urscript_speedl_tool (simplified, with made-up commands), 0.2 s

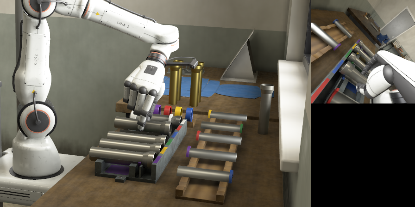R -18 426 1539, -18 98 -1, -24 -5 -97, 16, tips 21 39 176, 22 90 178, 9 64 90, -14 61 80, -31 60 72. Camera 495, 1 23 97, 100 -5 0

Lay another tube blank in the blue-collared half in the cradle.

speedl(in_tool([0.008, -0.004, 0.027, -0.01, 0.03, 0.00]), a=5)
rq_move(253)
set_thumb([0.000, 0.000, 0.000])
set_index([0.000, 0.000, 0.000])
set_middle([0.000, 0.000, 0.000])
set_ring([0.000, 0.000, 0.000])
set_little([0.000, 0.000, 0.000])
